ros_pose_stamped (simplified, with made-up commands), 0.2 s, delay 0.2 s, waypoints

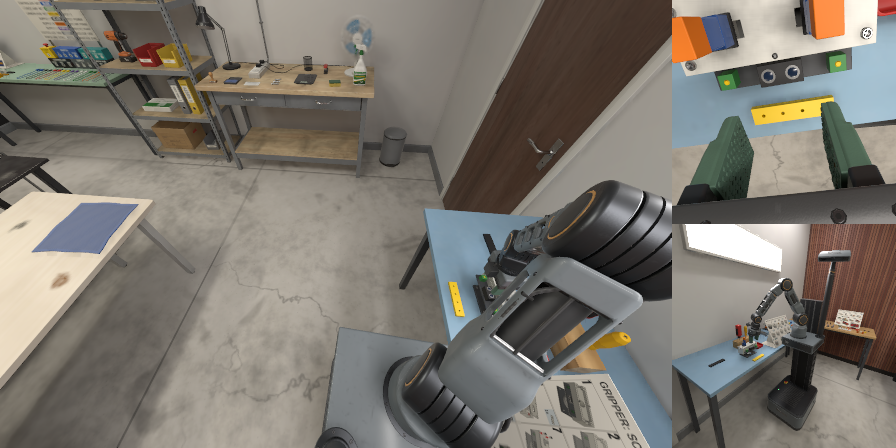R 382 -254 982, 1 -17 -99, -100 -6 0, 53. Base. Camera 15 178 1617, 63 10 -77, 16 -99 0
pose: {position: {x: 0.3820, y: -0.2535, z: 0.9815}, orientation: {x: 0.724, y: -0.684, z: 0.062, w: 0.056}}
gripper: {position: 0.0527}
base: {forward: 0.0000, left: 0.0000, turn_left: 0.000}

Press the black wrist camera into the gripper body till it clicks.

pose: {position: {x: 0.3829, y: -0.2393, z: 1.0186}, orientation: {x: 0.726, y: -0.686, z: 0.043, w: 0.035}}
gripper: {position: 0.0927}
base: {forward: -0.0001, left: 0.0000, turn_left: -0.001}
